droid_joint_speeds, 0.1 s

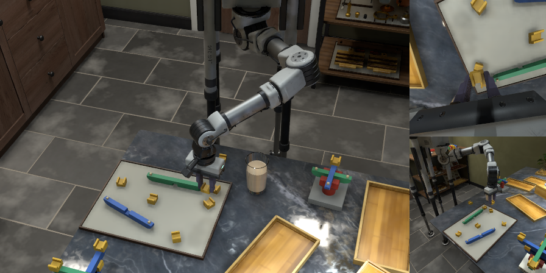R joints -30 103 104 95 79 75 -40, 758 -144 112, 1 0 -100, -37 -93 0, 29. Torso joints 567. Base. Camera 1881 -45 1358, -73 -6 -68, -5 100 -4

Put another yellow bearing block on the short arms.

[-0.48, 0.08, -0.06, 0.02, -0.11, 0.08, 0.38, 0.82, 0.000, 0.000, 0.000, 0.00]
